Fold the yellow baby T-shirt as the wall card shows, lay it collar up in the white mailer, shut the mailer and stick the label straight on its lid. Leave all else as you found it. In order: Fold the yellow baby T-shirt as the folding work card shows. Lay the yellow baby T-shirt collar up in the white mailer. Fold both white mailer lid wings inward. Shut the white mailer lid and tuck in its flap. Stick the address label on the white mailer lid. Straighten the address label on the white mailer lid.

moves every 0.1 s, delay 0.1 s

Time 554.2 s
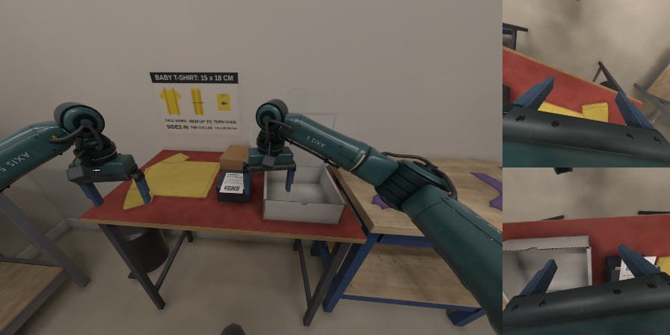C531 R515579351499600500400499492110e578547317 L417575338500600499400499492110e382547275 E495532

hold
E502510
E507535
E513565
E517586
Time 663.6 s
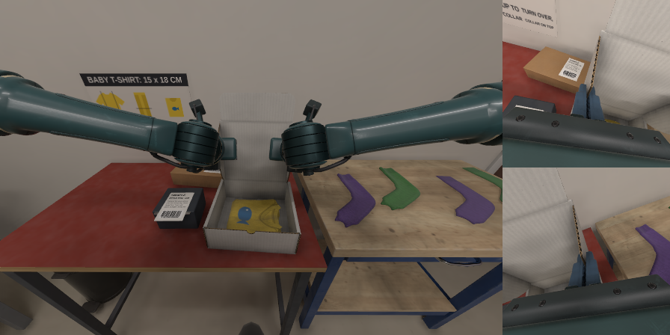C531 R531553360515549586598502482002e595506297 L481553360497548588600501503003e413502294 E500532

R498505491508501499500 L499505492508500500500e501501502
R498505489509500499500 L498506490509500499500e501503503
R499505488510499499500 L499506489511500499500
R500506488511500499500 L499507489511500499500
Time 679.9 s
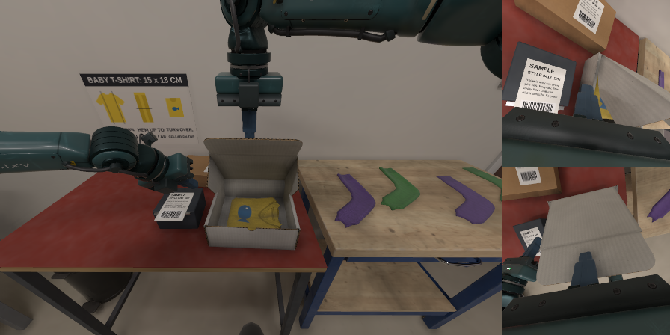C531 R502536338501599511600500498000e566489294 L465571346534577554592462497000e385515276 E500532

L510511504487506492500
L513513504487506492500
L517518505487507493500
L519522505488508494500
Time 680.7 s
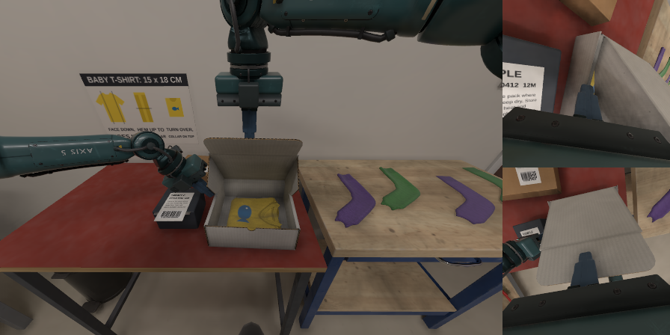C531 R502536338501599511600500498000e566489294 L474581350554581521584445497000e391524288 E500532

hold
L501502501499501500500
L502504502499502501500
L502505501
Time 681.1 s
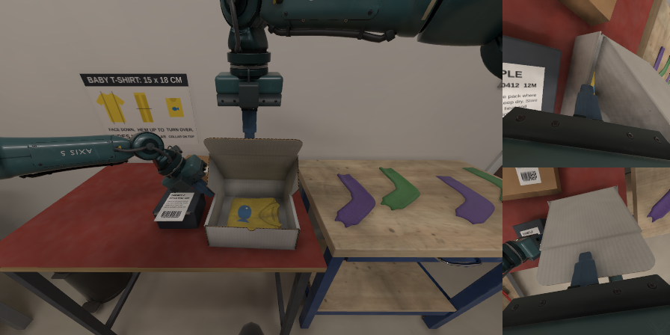C531 R502536338501599511600500498000e566489294 L474581350554581521584445497000e392524289 E500532

L501505500
L500504500
L500503500
hold
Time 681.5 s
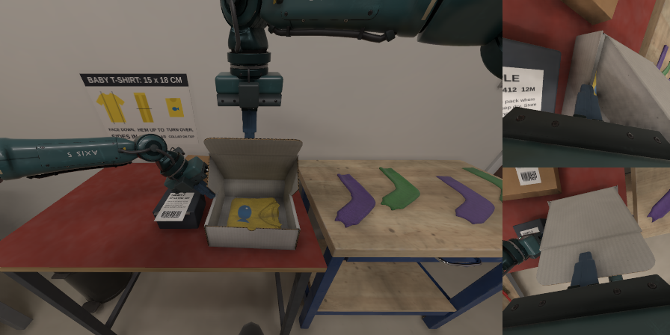C531 R502536338501599511600500498000e566489294 L475583350554582520584446496000e392525290 E500532

hold
R499503497499501500500 L500503500
R498507493499503500500
R498511488501502500500 L500504500
R499514483502501500500
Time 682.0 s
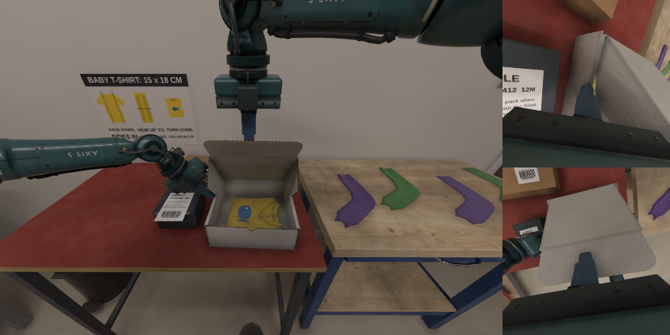C531 R501538336501600510600500496000e566489294 L475583350554582520584446496000e392525290 E500532

R500518480502500500500
R500520480502500500500
R500522482502500500500
R500523483502500500500
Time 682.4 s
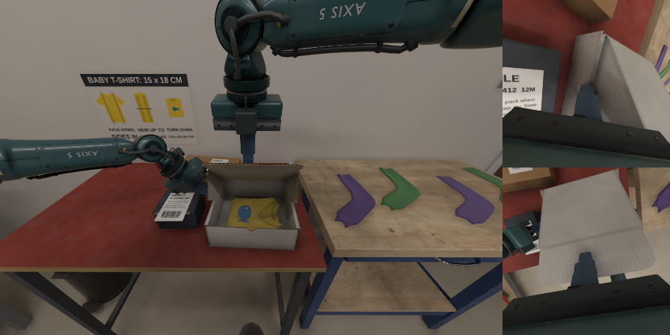C531 R501545328501599513600500495000e570488292 L475583350554582520584445496000e392525290 E500532

R500524483502500500500
R499525482502500500500
R499525484
R499525486501500499500
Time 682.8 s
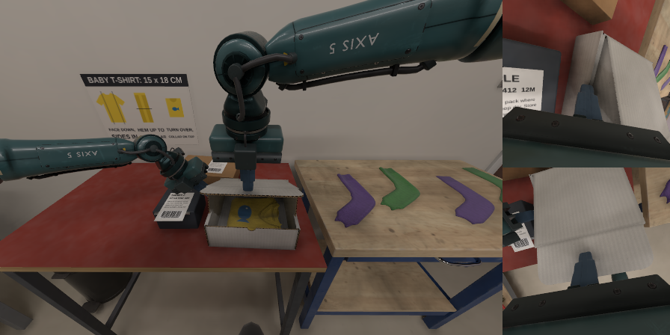C531 R501556321501598517600500495000e572487291 L475583350554582520584445496000e392525290 E500532

R500527489502500499500
R501527491502500500500
R501528493502500500500
R500529493502500500500e492501502
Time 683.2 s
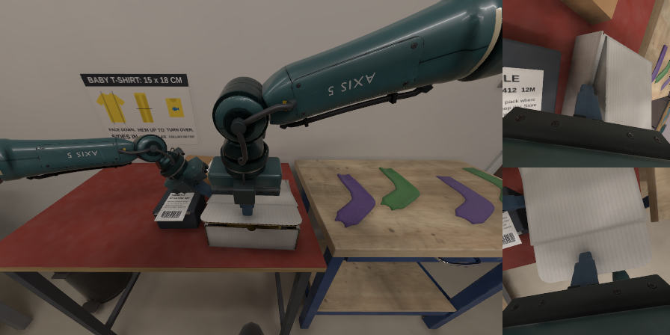C531 R501567315502598520600499495000e571488292 L475583350554582520584445496000e392525290 E500532

R500529494502500500500e490501502 Le501497500
R500526497502500500500
R500521499502500500500
R500515499502500500500
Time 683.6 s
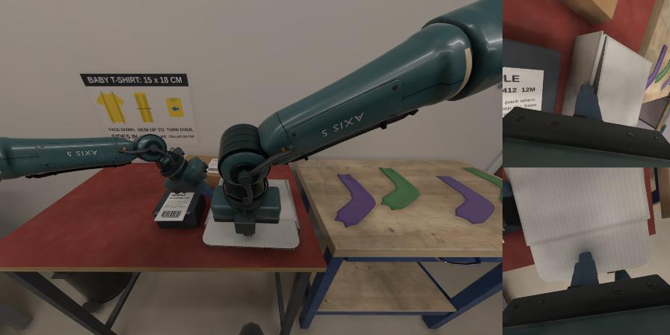C531 R501579313502597523600500495000e567489294 L475583350554582520584445496000e392524290 E500532

R500508500
hold
hold
hold
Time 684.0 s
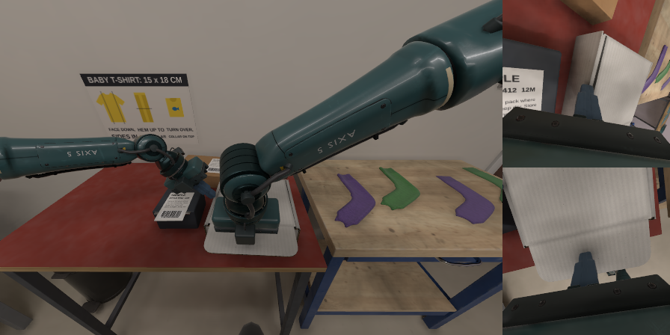C531 R501583313502597525600500495000e565489294 L475583350554582520584445496000e392524290 E500532

hold
hold
R500501502
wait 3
R500507500502500500500
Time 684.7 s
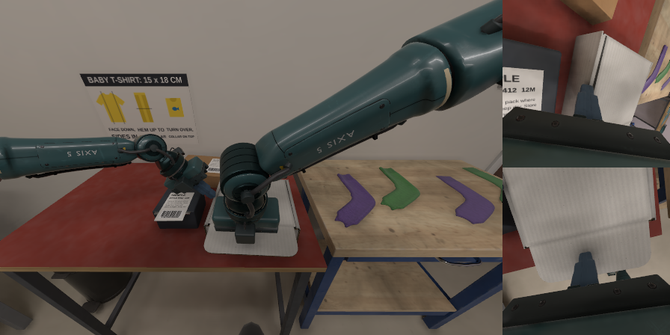C531 R501583313502597525600500495000e565490295 L475583350554582520584445496000e392524290 E500532

R500513500504500500500
R499514501506500500500
R499512503507500500500
R500511505508500499500
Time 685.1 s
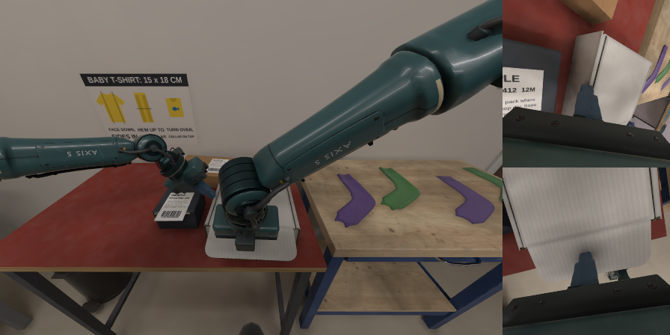C531 R501587313502595531600500495000e562489294 L475583350554582520584446496000e392524290 E500532

R500509506508500499500
R500508507508500500500
R500508508508500500500
R499507507508499500500e483497495
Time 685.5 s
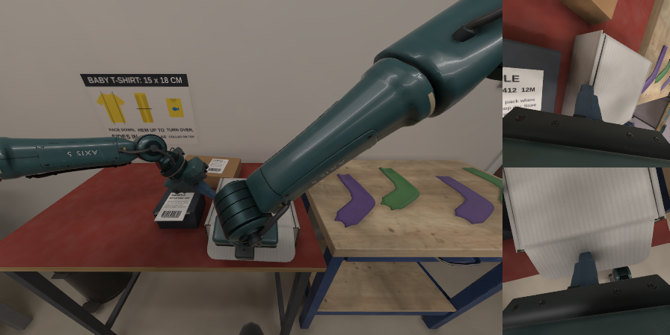C531 R501590315502590543600500494000e556487293 L475583351554581521584445495000e392524290 E500532

R499505507506499500500
R499503506503500500500
R499503504501500500500
hold
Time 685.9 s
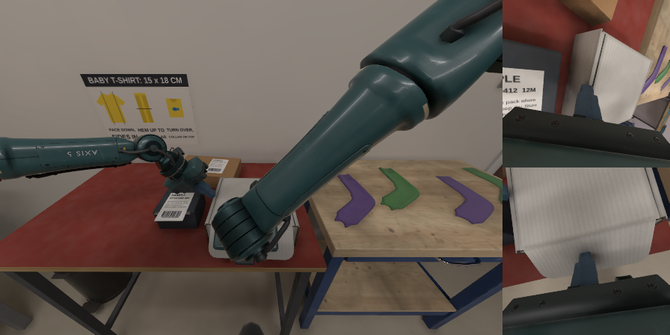C531 R501591317502586551600500495000e551486291 L474583351554581521584445495000e392524290 E500532

hold
hold
R498501501
R497498499498500500500
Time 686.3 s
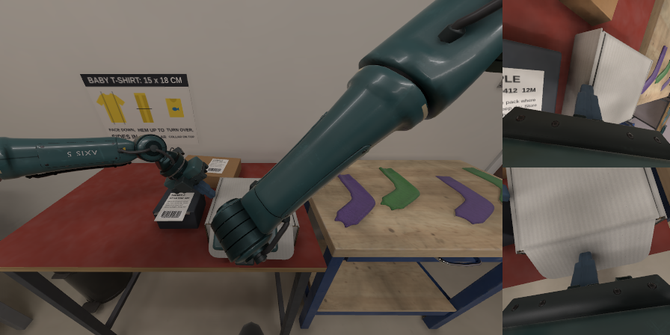C531 R501591317502586551600500495000e551486290 L474583351554582521584446496000e392524290 E500532

R496496497497499500500 L500505499
R494495496 L500506499
R493496496498499501500
R492497495497499501500 L501507498
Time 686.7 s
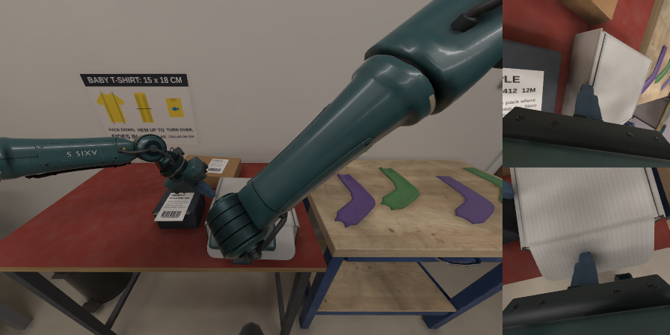C531 R499589315502587549600500496000e551485290 L475583351554581521584445495000e392524290 E500532

R490498493496500500500 L501508498
R488499493497500500500 L501509498
R485501493497500500500
R483501494497500500500 L501510498
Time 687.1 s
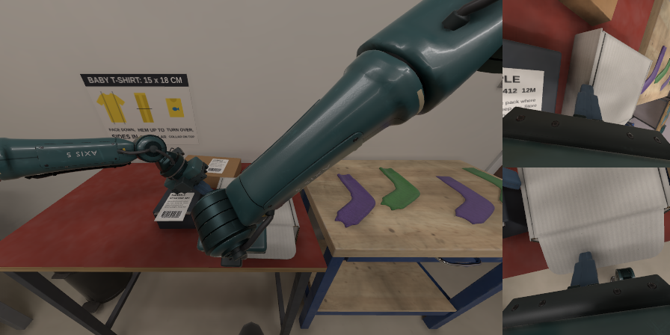C531 R495588312502589545600500496000e550486290 L475583351555581521583445495000e392524290 E500532

R484501495496500500500 L501511499
R487502497496500500500
R492506501 L501512499
R495510503
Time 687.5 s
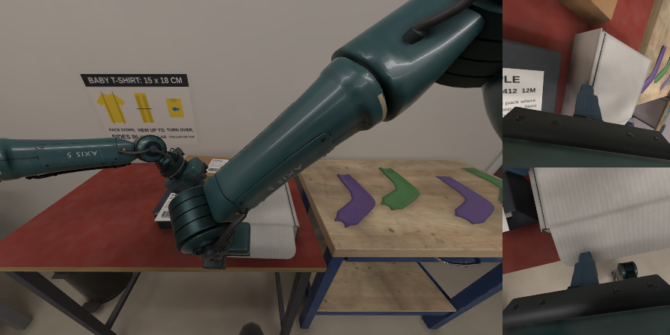C531 R488589310502592540600499496000e546489292 L475583351555581521583445495000e392524290 E500532

R497513505
R498514506e492505502
R499512507501500501500
R499510506
